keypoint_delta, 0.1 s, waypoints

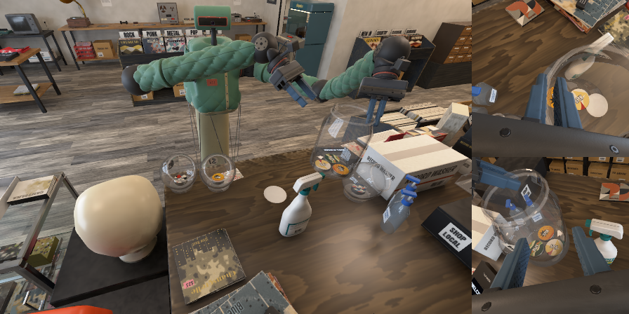R 222 274 618, 65 55 -52, -64 3 -77, 52. L 404 312 553, -25 75 -61, -89 6 44, 10. Camera 717, 1 63 77, 100 -1 0

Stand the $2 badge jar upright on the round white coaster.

R494460507496519550527521542 L467500500477499519454501520
